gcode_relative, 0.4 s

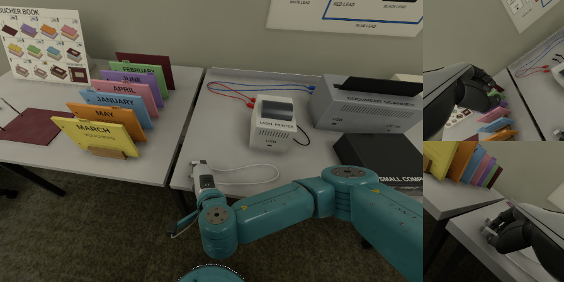R 416 41 8, 33 18 -93, 94 4 34, 4, tips 19 53 119, 24 73 125, 3 71 124. L 518 56 481, 0 0 -100, -100 0 0, 25, tips 17 -50 120, 22 -92 125, 4 -88 126. Base. Head 0 52. Camera 191 0 494, 62 0 -79, 0 -100 0

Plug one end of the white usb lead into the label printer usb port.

T1 G91 G1 X1.5 Y-7.5 Z9.0 A0.0 B0.0 C0.0 S0.0
T2 G91 G1 X0.0 Y0.0 Z0.0 A0.0 B0.0 C0.0 S22.6
T2 M100 (index) -0.5 1.3 0.1
